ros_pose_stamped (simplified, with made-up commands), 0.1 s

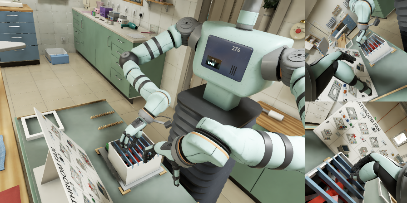R 449 -59 984, 14 -2 -99, 99 -5 14, 6, tips 12 31 104, 17 49 105, 3 49 106. L 506 152 1105, 0 0 -100, -9 100 0, 81, tips 13 10 103, 18 -89 104, 3 -90 105. Base. Camera 797 367 1512, -62 -60 -51, -75 65 14
right_pose: {position: {x: 0.4487, y: -0.0585, z: 0.9844}, orientation: {x: 0.725, y: 0.685, z: 0.041, w: 0.056}}
right_gripper: {position: 0.0059}
right_thumb: {thumb_x: 0.0117, thumb_y: 0.0306, thumb_z: 0.1043}
right_index: {index_x: 0.0173, index_y: 0.0491, index_z: 0.1055}
right_middle: {middle_x: 0.0027, middle_y: 0.0490, middle_z: 0.1055}
left_pose: {position: {x: 0.5059, y: 0.1522, z: 1.1050}, orientation: {x: 0.045, y: -0.999, z: 0.002, w: 0.002}}
left_gripper: {position: 0.0806}
left_thumb: {thumb_x: 0.0127, thumb_y: 0.0103, thumb_z: 0.1033}
left_index: {index_x: 0.0178, index_y: -0.0890, index_z: 0.1043}
left_middle: {middle_x: 0.0034, middle_y: -0.0895, middle_z: 0.1053}
base: {forward: 0.0000, left: 0.0000, turn_left: 0.000}

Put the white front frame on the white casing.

right_pose: {position: {x: 0.4540, y: -0.0757, z: 1.0010}, orientation: {x: 0.725, y: 0.685, z: 0.043, w: 0.060}}
right_gripper: {position: 0.0086}
right_thumb: {thumb_x: 0.0127, thumb_y: 0.0286, thumb_z: 0.1043}
right_index: {index_x: 0.0173, index_y: 0.0491, index_z: 0.1056}
right_middle: {middle_x: 0.0027, middle_y: 0.0506, middle_z: 0.1056}
left_pose: {position: {x: 0.5060, y: 0.1522, z: 1.1049}, orientation: {x: 0.045, y: -0.999, z: 0.002, w: 0.002}}
base: {forward: 0.0001, left: 0.0000, turn_left: 0.000}
